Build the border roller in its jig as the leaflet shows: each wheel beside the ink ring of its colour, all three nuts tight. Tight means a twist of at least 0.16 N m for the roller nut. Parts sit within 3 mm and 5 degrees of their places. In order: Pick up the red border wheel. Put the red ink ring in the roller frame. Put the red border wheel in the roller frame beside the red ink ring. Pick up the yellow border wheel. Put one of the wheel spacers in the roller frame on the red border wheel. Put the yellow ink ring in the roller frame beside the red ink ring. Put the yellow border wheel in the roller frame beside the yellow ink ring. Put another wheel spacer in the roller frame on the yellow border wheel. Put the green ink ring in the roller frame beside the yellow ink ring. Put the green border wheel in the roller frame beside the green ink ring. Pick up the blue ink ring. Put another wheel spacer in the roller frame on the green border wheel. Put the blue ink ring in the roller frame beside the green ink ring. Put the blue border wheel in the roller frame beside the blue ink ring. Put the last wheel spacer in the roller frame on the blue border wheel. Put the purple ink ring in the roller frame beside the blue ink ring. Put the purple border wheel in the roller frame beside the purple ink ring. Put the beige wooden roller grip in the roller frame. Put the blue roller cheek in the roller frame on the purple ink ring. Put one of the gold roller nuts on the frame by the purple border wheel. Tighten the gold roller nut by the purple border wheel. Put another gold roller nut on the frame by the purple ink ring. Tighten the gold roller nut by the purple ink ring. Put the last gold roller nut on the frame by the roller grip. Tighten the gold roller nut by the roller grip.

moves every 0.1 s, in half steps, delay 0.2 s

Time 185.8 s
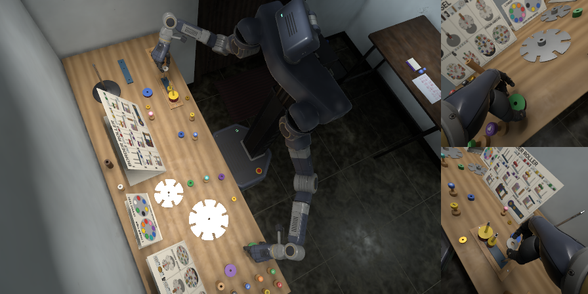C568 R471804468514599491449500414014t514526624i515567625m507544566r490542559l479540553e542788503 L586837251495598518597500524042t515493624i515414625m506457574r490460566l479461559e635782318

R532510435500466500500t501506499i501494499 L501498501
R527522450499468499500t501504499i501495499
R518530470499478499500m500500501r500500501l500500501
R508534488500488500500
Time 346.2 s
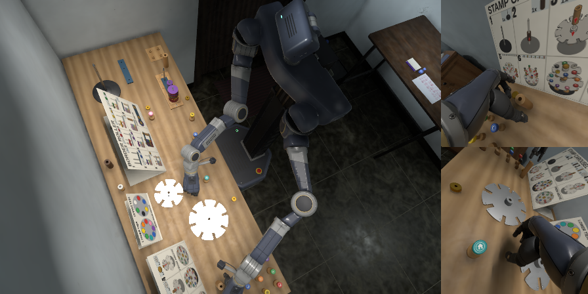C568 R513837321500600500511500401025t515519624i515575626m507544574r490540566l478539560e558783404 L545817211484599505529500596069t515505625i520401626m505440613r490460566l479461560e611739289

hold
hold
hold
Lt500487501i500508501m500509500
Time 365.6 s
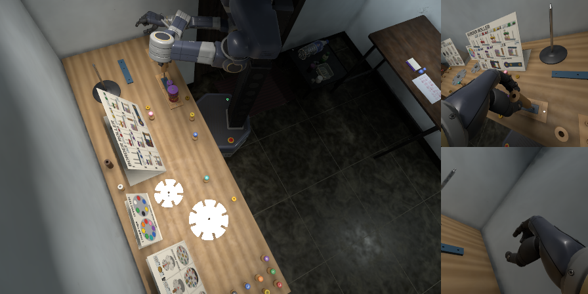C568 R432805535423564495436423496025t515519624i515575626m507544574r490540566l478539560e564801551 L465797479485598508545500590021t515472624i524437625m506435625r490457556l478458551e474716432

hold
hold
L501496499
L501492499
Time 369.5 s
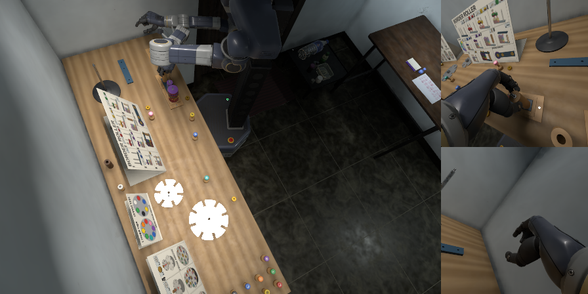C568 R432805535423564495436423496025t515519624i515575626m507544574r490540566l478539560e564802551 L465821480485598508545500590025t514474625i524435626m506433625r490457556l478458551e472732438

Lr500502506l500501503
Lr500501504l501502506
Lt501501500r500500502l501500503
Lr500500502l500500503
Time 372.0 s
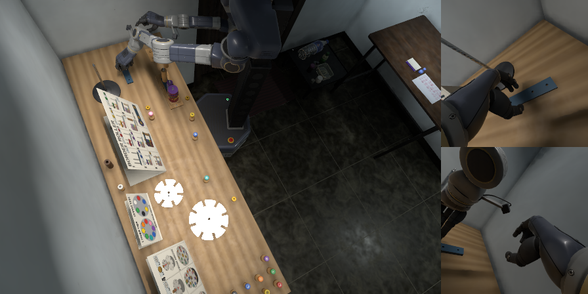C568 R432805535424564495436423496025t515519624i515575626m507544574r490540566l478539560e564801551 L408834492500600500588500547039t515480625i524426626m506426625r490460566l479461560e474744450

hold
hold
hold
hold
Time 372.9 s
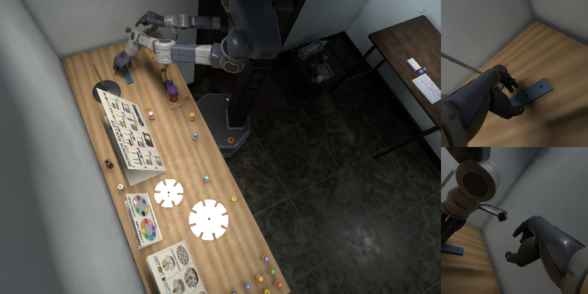C568 R432805535423564495436423496025t515519624i515575626m507544574r490540566l478539560e564801551 L407838493500600500590500544046t515488626i522416628m505438617r490460566l479461560e475747451

hold
Lm501500493
hold
hold
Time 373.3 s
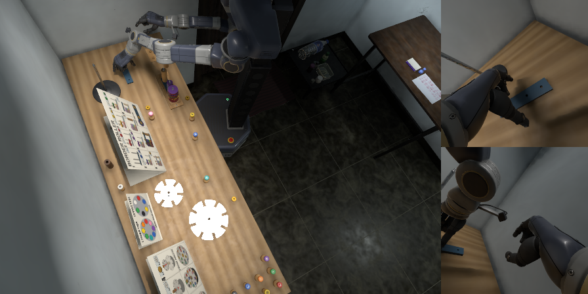C568 R432805535423564495436423496025t515519624i515575626m507544574r490540566l478539560e564801551 L407838493500600500590500544071t515512623i515394624m506457576r490460566l479461560e475747451

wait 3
Lt500492502i500508502
Lt500484501i500517500
Lt500485500i500516498
Lt500489496i500512492
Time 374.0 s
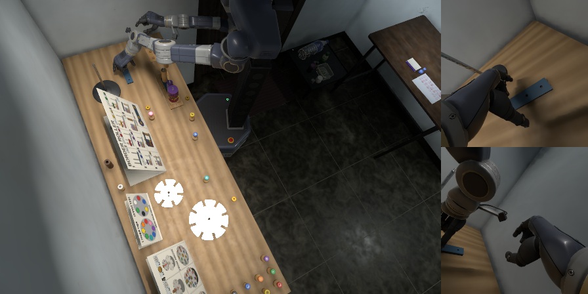C568 R432805535423564495436423496025t515519624i515575626m507544574r490540566l478539560e564801551 L407838493500600500590500544066t515509624i515399625m506456575r490460566l479461560e475747451

Lt500491490i501512483
Lt500489484i500508488
Lt500492488i500503493
Lt500496492i500501498
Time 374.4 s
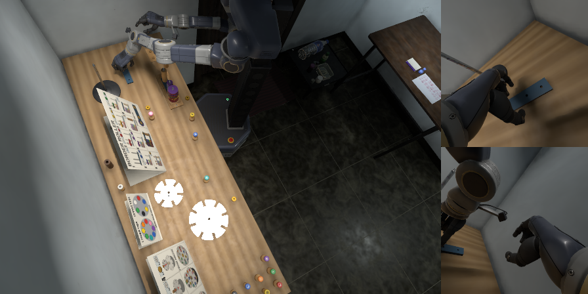C568 R432805535423564495436423496025t515519624i515575626m507544574r490540566l478539560e564801551 L407838493500600500590500544035t516489615i516422610m506456575r490460566l479461560e475747451

Lt499499500m500500499l500500499
Lt500499498i500501498l500499500
L503500497t500498500i500501500
L503514497t501495498i501504499m500500497r500500497l500499498
L503528494t500500499i500499500m500500501r499500500l500501500
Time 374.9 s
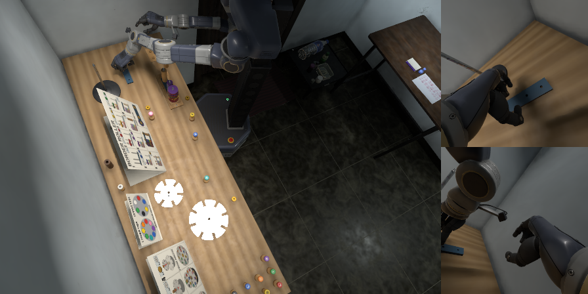C568 R432805535423564495436423496025t515519624i515575626m507544574r490540566l478539560e564801551 L407838493500600500590500544030t515484608i516423608m506456574r490460566l479461559e475747451

L503532494499500499500m500500501r500500501l500501500
L504534496
L503532497t500501500i500499500
L503526497
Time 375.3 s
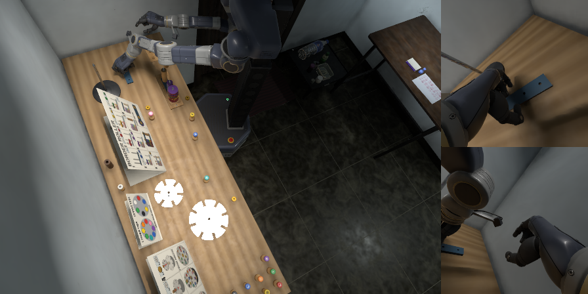C568 R432805535423564495436423496025t515519624i515575626m507544574r490540566l478539560e564801551 L407846492501600500590499544029t516483607i516422608m506456574r490460566l479461559e477753454

L503514497
hold
hold
hold
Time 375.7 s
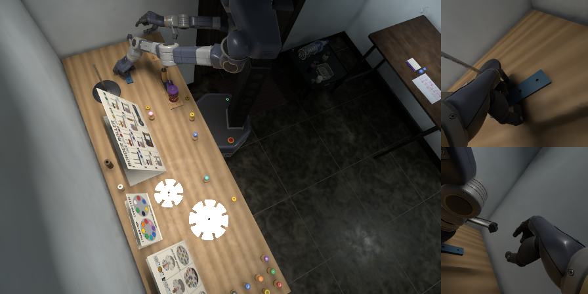C568 R432805535423564495436423496025t515519624i515575626m507544574r490540566l478539560e564801551 L407849492501600500590500544029t516484607i516422607m506456574r490460566l479461559e479756456

hold
Lt501495500i500505501
Li500505500
L504502499
Lt501497500i501505500
hold
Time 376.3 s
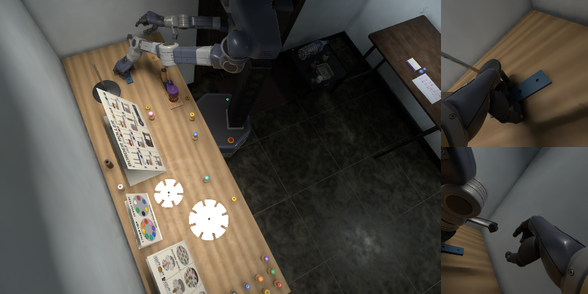C568 R432805535423564495436423496025t515519624i515575626m507544574r490540566l478539560e564801551 L407849492500600500590500544023t516480607i516426607m506456574r490460566l479461559e479756456

Lt500498500i500504501
Lt500503500i500500501
L503502500t499499499i500503499m500500499r500500499
Lt500495498i501506498m500500497r500500497l501499498
Lt500491498i501508497
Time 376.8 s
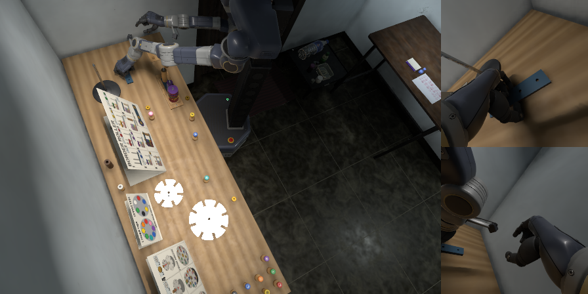C568 R432805535423564495436423496025t515519624i515575626m507544574r490540566l478539560e564801551 L407849492500600500590500544021t517479607i517430607m506456574r490460566l479461559e479756456

Lm500500497r500500497l501499497
Lt501491498i501510497m500500497r500500497
Lm500500497r500500497l500500498
Lm500500497r500500497l500500498
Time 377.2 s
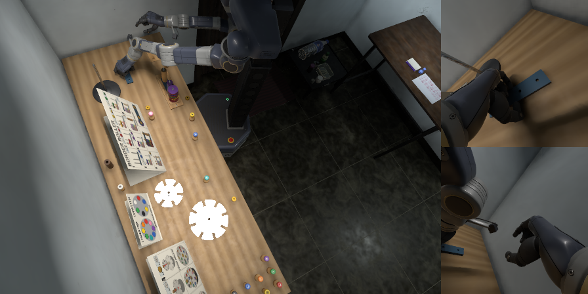C568 R432805535423564495436423496025t515519624i515575626m507544574r490540566l478539560e564801551 L407850492501600500590500544019t516477606i517431607m506456570r490460562l479460556e479756456

Lm500500497r500500497l500500498
L502490496500502500500
L505470490500506500500m500500497r500499497l500499498
L504450480501514501500
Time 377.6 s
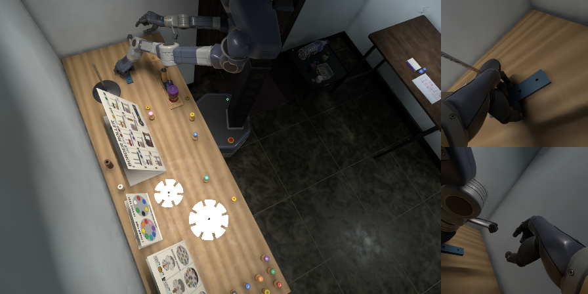C568 R432805535423564495436423496025t515519624i515575626m507544574r490540566l478539560e564801551 L408849492501600500590499543019t517477607i517431607m507456566r491460559l479460554e478755455

L506440468501524501500
L511440462500532500500m500499498r499499499l500499498
L515446467500536500500e492458412
L518452472500536500500
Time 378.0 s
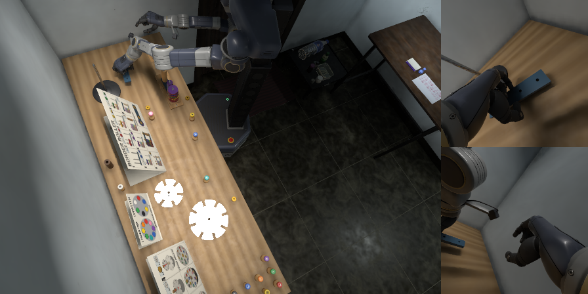C568 R432805535423564495436423496025t515519624i515575626m507544574r490540566l478539560e564801551 L409837486500600500596500527019t517477607i517431607m507456564r490459557l479459552e473743438

L519458480500536500500r500498499
L520464484499536499500
L522468485499536499500
L523470487501536499500e510466452
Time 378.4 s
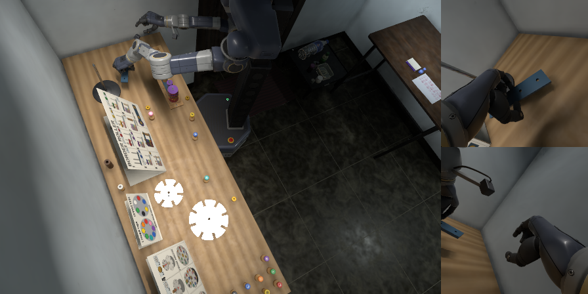C568 R432805535423564495436423496025t515519624i515575626m507544574r490540566l478539560e564801551 L413828481500600499600500499019t517477607i517431607m507455563r490457556l478458551e474735423

L526472490501534499500e510466464
L526474493500534500500e510472469
L527478494500536500500e511472471
L528480495501536499500e513480469
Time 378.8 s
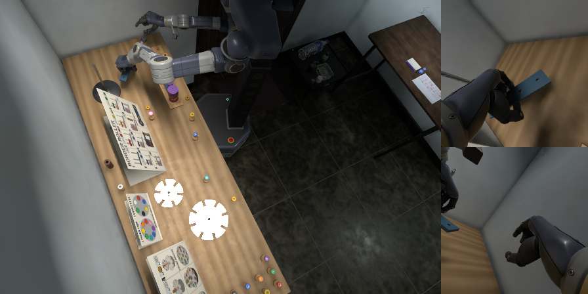C568 R432805535423564495436423496025t515519624i515575626m507544574r490540566l478539560e564801551 L417823479500600499597500475019t517477607i517431607m507455563r490457556l478458551e476730416

L530480500501536499500e516492464
L528482501500536500500
L530486500500536500500
L530486500500536500500
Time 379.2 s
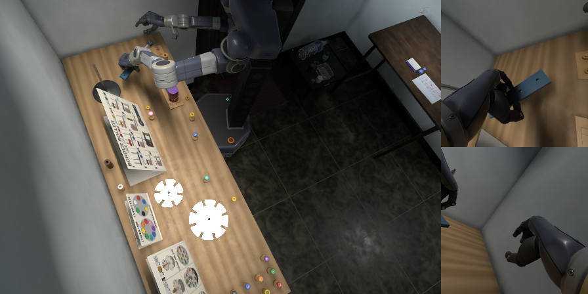C568 R432805535423564495436423496025t515519624i515575626m507544574r490540566l478539560e564802551 L424818478500600499584500446019t517477607i517431607m507455563r490457556l478458551e479725407

L531486501500536500500
L530486500500536500500
L531486498500536500500
L534486499500536500500
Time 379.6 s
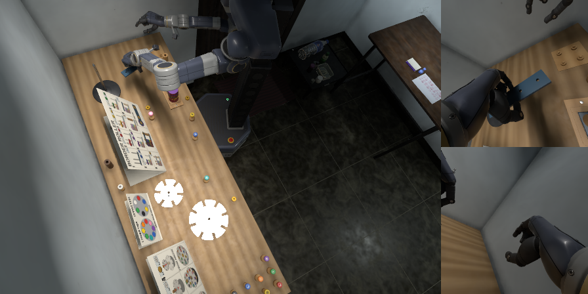C568 R432805535423564495436423496025t515519624i515575626m507544574r490540566l478539560e564802551 L429816478500600499569500428019t517477607i517431607m507455563r490457556l478458551e481723404

L534486499500538500500
L533486497500538500500e517540477
L533486497500536500500e513528482
L533486497500536500500e512528486
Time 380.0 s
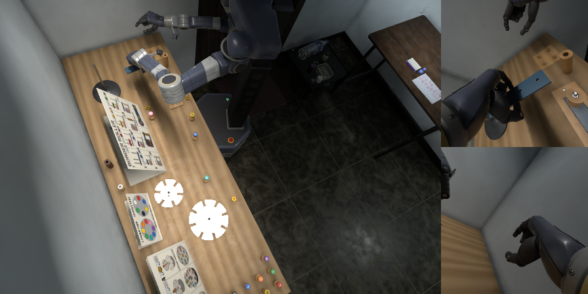C568 R432805535423564496436423496025t515519624i515575626m507544574r490540566l478539560e564801551 L437813478500600500543500410019t517477607i517431607m507455563r490457556l478458551e487732394

L533488497499536499500e510528491
L534486496500536500500e507520493
L537486493500536500500e506516495
L537486493500536500500e506512495
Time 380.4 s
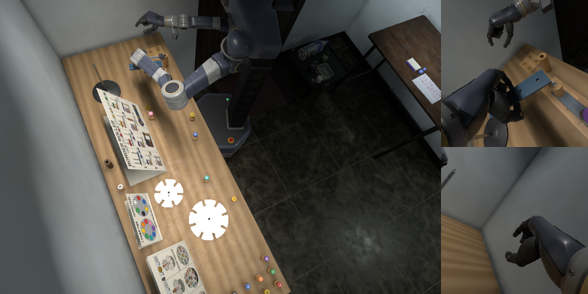C568 R432805535423564496436423496025t515519624i515575626m507544574r490540566l478539560e564801551 L444810477499600500517500401019t517477607i517431607m507455563r490457556l478458551e489737391

L537486493500536500500e504508496
L537488493499536499500e501504499
L537486493499536499500e500502500
L537486493500536500500e500500500
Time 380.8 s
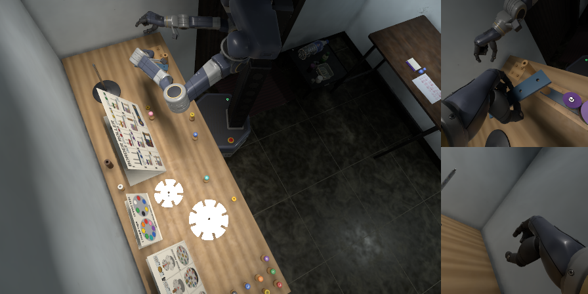C568 R432805535423564495436423496025t515519624i515575626m507544574r490540566l478539560e564802551 L452807475499600500488500401019t517477607i517431607m507455563r490457556l478458551e491739390

L540488490500536500500
L543488490499536499500
L543490490500534497500
L541490492499534499500
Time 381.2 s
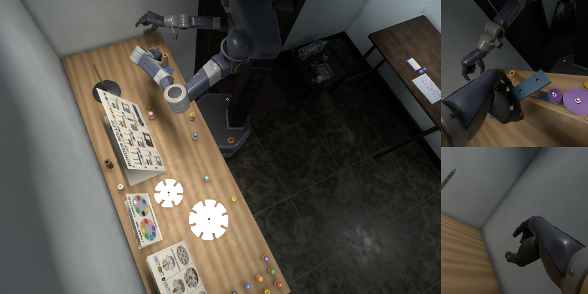C568 R432805535423564495436423496025t515519624i515575626m507544574r490540566l478539560e564802551 L460805473499600500461499408019t517477607i517431607m507455563r490457556l478458551e491739389

L539492492500536500500e494494505
L537496493500536500500e493492507
L536502492499536499500
L536506492499536499500
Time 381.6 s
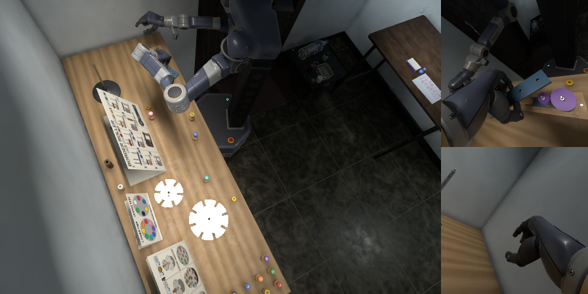C568 R432805535423564496436423496025t515519624i515575626m507544574r490540566l478539560e564802551 L469803471499600500438500422019t517477607i517431607m507455563r490457556l478458551e490738390

L534510493500536500500
L530518491500534500500e489506515
L524530491500534500500e486510521
L517530495500526500500e488512519
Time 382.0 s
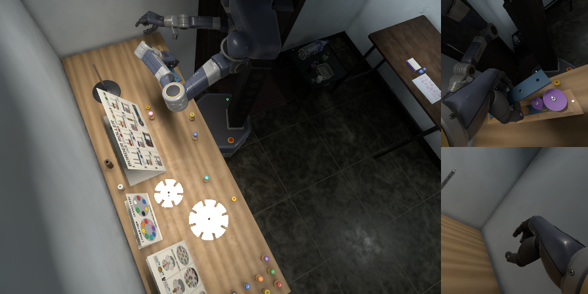C568 R432805535423564496436423496025t515519624i515575626m507544574r490540566l478539560e564802551 L476806469500600500418500442019t517477607i517431607m507455563r490457556l478458551e489740392

L509514498500512500500
hold
hold
L503516500500504500500
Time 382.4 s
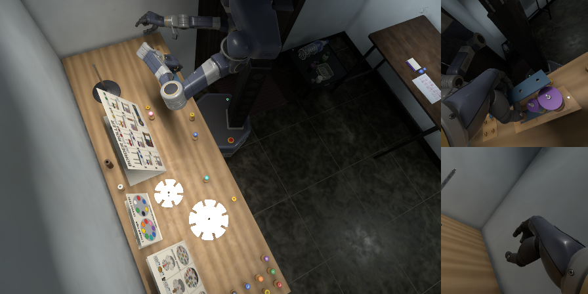C568 R432805535424564495436423496025t515519624i515575626m507544574r490540566l478539560e564801551 L478810468500600500412500453019t517477607i517431607m507455563r490457556l478458551e487741394

L504532499500508500500
L503522500
L503506500
Lt499491497
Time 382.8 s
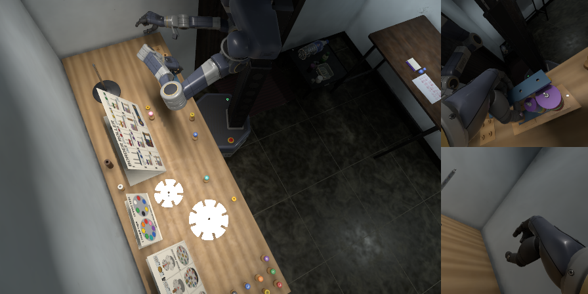C568 R432805535423564496436423496025t515519624i515575626m507544574r490540566l478539560e564801551 L478815468500600500410500456019t517477607i517431607m507455563r490457556l478458551e487744395

hold
hold
L489498497497500500500
L476500495496502498500
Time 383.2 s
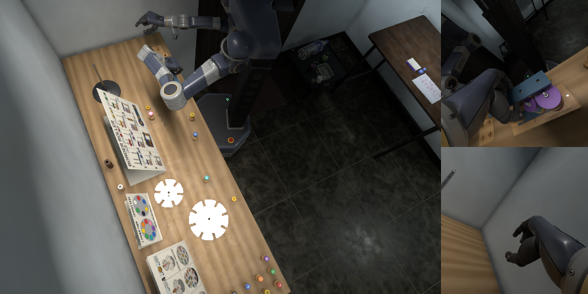C568 R432805535423564496436423496025t515519624i515575626m507544574r490540566l478539560e564801551 L478815468500600500410500456019t516477607i517431608m507455563r490457556l478458551e487744395

L475500493496504498500
L479500495
L489498497497500500500e493492510
hold
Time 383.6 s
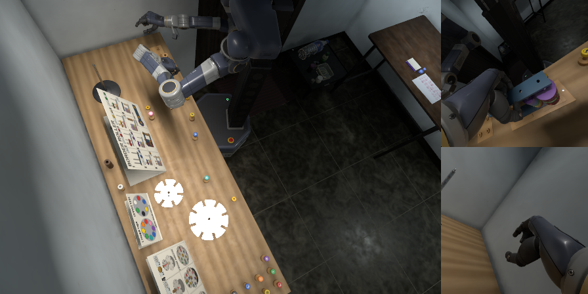C568 R431805535424564496436423496025t515519624i515575626m507544574r490540566l478539560e564801551 L473815467501600498410500457019t516477607i517431608m507455563r490457556l478458551e485744398

hold
hold
hold
hold
L501502501
